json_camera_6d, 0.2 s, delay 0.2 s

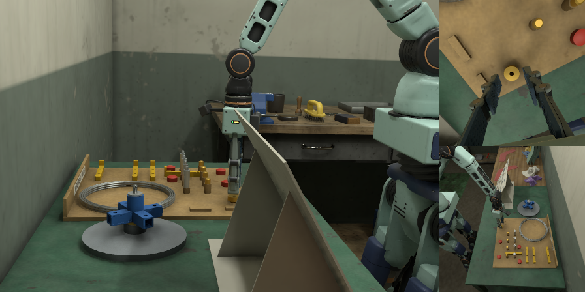R 36 85 1235, -4 98 21, 13 -20 97, 42. Base. Camera 1249, 4 -98 -21
{"arm": {"position": [0.036, 0.085, 1.235], "rotation": [-0.991, -0.061, 0.115, 0.125, -0.204, 0.971], "gripper": 0.042}, "base": [0.000, 0.000, 0.000]}

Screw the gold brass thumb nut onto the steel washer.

{"arm": {"position": [0.035, 0.104, 1.239], "rotation": [-0.992, -0.062, 0.114, 0.125, -0.204, 0.971], "gripper": 0.040}, "base": [0.000, 0.000, 0.000]}
